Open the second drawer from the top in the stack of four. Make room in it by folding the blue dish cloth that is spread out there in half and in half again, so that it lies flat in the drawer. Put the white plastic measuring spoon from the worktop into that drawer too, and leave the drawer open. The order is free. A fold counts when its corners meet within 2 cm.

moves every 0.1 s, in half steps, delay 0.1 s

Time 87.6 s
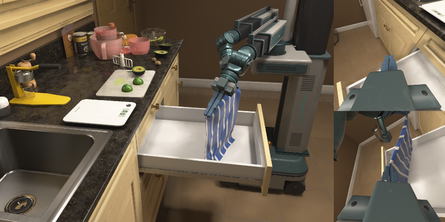C529 R571633536510561422420551530002e579594607 L533634482447564444421486559002e579594538

R481536543525500501500 L480528542516502488500
R480538548527500501500 L477530550518502487500
R478536548527500501500 L477532550519502485500
R477534550527500501500 L475530551519504485500
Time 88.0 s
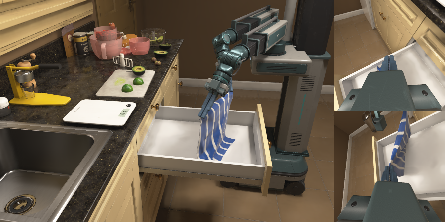C529 R567641545509574433419545538002e576594608 L528641491452574453420486559002e573594541

R477532550527500501500 L473530550521504483500
R475530545527502501500 L470530547521502483500
R469528535526502503500 L464528539520502481500
R465522506522502504500 L457520512513502483500
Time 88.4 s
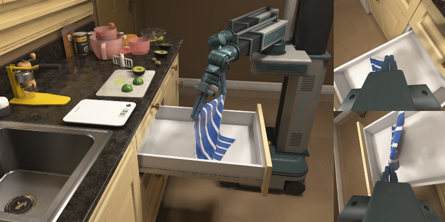C529 R561648554508586449419535547002e572594608 L522648501461586466420487558002e563594542

R462512481513502504500 L454510487506502487500
R469506470507502504500 L461504476502500492500
R480500475503502503500 L475500480499500496500
R493498488 L488496490
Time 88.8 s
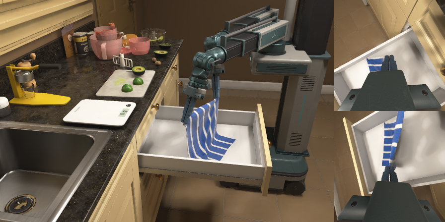C529 R554651551504590457419528551002e566594600 L513651499469590470419491558002e550594536

hold
R502496501
hold
hold
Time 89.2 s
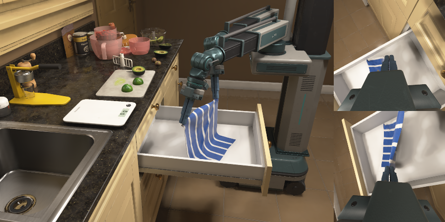C529 R553651550504590457419528551002e565594598 L512651498469590470419492559002e548594535

hold
hold
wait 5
R501502502e501506498 L504502501e500506500
R502518501e501520498 L504516501e500520500
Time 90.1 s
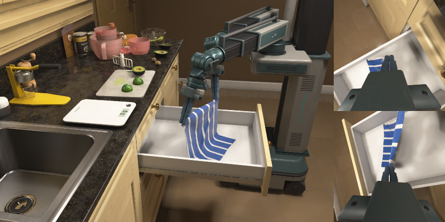C529 R553651550504590457419528551002e565594598 L512651498469590470419492559002e548594535

R502534501e499536496 L501534502e498536499
R502548501e500544494 L499546502e497544497
R501552502e500546492 L500552500e493546494
R501552502e500546494 L502550501e495546494
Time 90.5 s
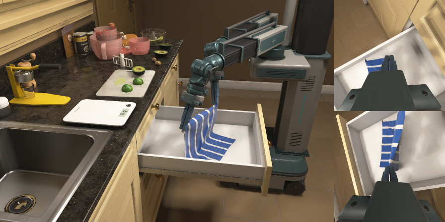C529 R553659550504590457419528551002e565601597 L512659498469590470419492559002e548601535

R501544502e498544499 L502542501e502544501
R502530501e499536504 L501528502e505536506
hold
hold
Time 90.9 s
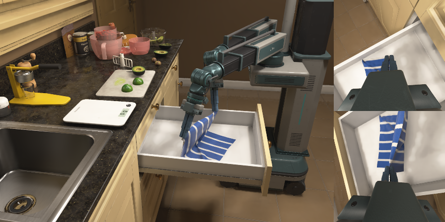C529 R554667550504590457419528551002e565610598 L512667498469590470419492559002e548610535

R499494502
hold
hold
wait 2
R492492506496500501500 L497492503497498503500
